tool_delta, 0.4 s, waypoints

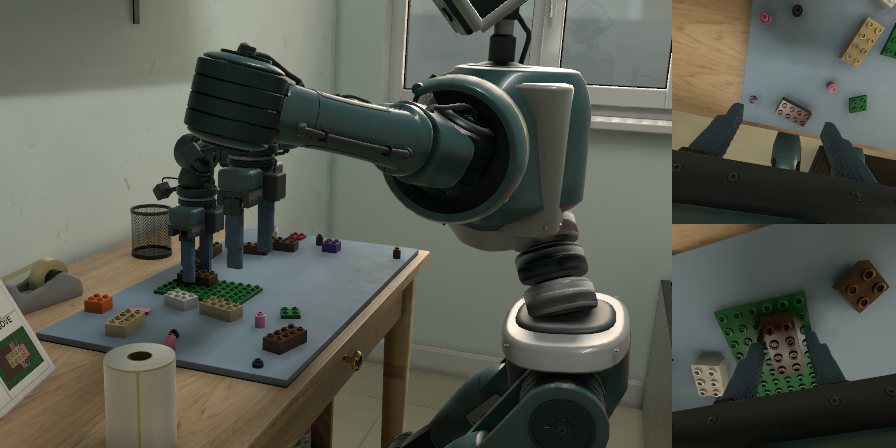R -229 408 1311, 0 100 -1, 35 1 94, 46. L -108 293 1044, 0 100 0, 33 0 94, 84. Base. Camera 449, 1 23 97, 100 -4 0

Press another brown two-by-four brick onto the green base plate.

R501531460500500517536 L499499499500500500500 B500500500
